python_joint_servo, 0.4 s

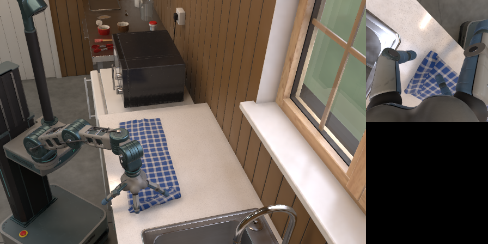R joints 36 -38 50 36 25 92 -153, 707 -108 65, 4 2 -100, -64 77 -2, 74, tips 0 -47 157, 124 0 138, 0 46 158, -124 0 138. Torso joints 528. Camera 1322 -915 1250, -37 70 -61, 87 50 5
arm.servo_j([0.633, -0.669, 0.878, 0.621, 0.434, 1.603, -2.664])
arm.gripper.move(0.074)
arm.move_thumb(0.000, -0.047, 0.157)
arm.move_index(0.124, 0.000, 0.138)
arm.move_middle(0.000, 0.046, 0.158)
arm.move_ring(-0.124, 0.000, 0.138)
torso.move(0.528)

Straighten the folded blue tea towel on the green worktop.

arm.servo_j([0.613, -0.798, 0.728, 0.859, 0.537, 1.360, -2.629])
arm.gripper.move(0.092)
arm.move_thumb(0.000, -0.055, 0.157)
arm.move_middle(0.000, 0.056, 0.158)
arm.move_ring(-0.123, 0.000, 0.138)
